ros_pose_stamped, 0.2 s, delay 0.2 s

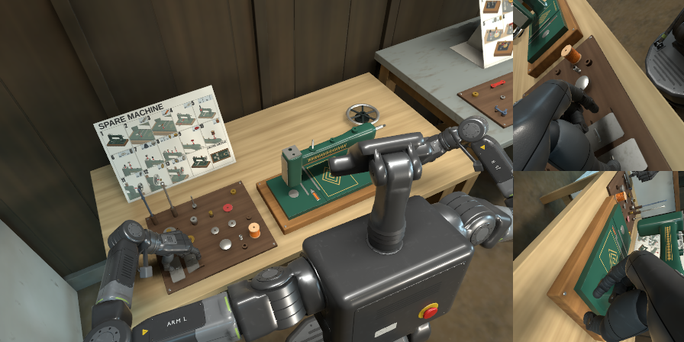R 364 -363 108, 50 3 -86, -5 100 0, 10, tips 15 29 124, 15 64 125, 6 43 75, -10 40 66, -22 39 59. L 358 400 47, 0 1 -100, -5 100 1, 46, tips 15 -5 122, 15 -89 126, 6 -44 74, -10 -40 66, -21 -39 60. Base. Camera -245 318 1036, 64 -18 -75, -36 -93 -8
right_pose: {position: {x: 0.3637, y: -0.3632, z: 0.1081}, orientation: {x: -0.023, y: 0.965, z: 0.008, w: 0.261}}
right_gripper: {position: 0.0097}
right_thumb: {thumb_x: 0.0148, thumb_y: 0.0292, thumb_z: 0.1244}
right_index: {index_x: 0.0153, index_y: 0.0645, index_z: 0.1253}
right_middle: {middle_x: 0.0063, middle_y: 0.0434, middle_z: 0.0746}
right_ring: {ring_x: -0.0098, ring_y: 0.0399, ring_z: 0.0658}
right_little: {little_x: -0.0217, little_y: 0.0392, little_z: 0.0593}
left_pose: {position: {x: 0.3582, y: 0.3997, z: 0.0466}, orientation: {x: 0.027, y: -1.000, z: -0.003, w: 0.000}}
left_gripper: {position: 0.0461}
left_thumb: {thumb_x: 0.0152, thumb_y: -0.0055, thumb_z: 0.1223}
left_index: {index_x: 0.0147, index_y: -0.0894, index_z: 0.1261}
left_middle: {middle_x: 0.0060, middle_y: -0.0437, middle_z: 0.0743}
left_ring: {ring_x: -0.0101, ring_y: -0.0402, ring_z: 0.0657}
left_little: {little_x: -0.0211, little_y: -0.0394, little_z: 0.0596}
base: {forward: 0.0000, left: 0.0000, turn_left: 0.000}

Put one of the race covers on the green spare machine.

right_pose: {position: {x: 0.3638, y: -0.3632, z: 0.1081}, orientation: {x: -0.023, y: 0.965, z: 0.009, w: 0.260}}
right_gripper: {position: 0.0100}
right_thumb: {thumb_x: 0.0147, thumb_y: 0.0296, thumb_z: 0.1244}
right_index: {index_x: 0.0148, index_y: 0.0652, index_z: 0.1259}
right_middle: {middle_x: 0.0062, middle_y: 0.0433, middle_z: 0.0746}
right_ring: {ring_x: -0.0098, ring_y: 0.0402, ring_z: 0.0651}
right_little: {little_x: -0.0216, little_y: 0.0393, little_z: 0.0594}
left_pose: {position: {x: 0.3653, y: 0.4274, z: 0.0347}, orientation: {x: 0.027, y: -1.000, z: -0.004, w: 0.000}}
left_gripper: {position: 0.0303}
left_thumb: {thumb_x: 0.0151, thumb_y: -0.0157, thumb_z: 0.1076}
left_index: {index_x: 0.0153, index_y: -0.0792, index_z: 0.1120}
left_middle: {middle_x: 0.0060, middle_y: -0.0434, middle_z: 0.0750}
left_ring: {ring_x: -0.0101, ring_y: -0.0402, ring_z: 0.0658}
left_little: {little_x: -0.0209, little_y: -0.0394, little_z: 0.0596}
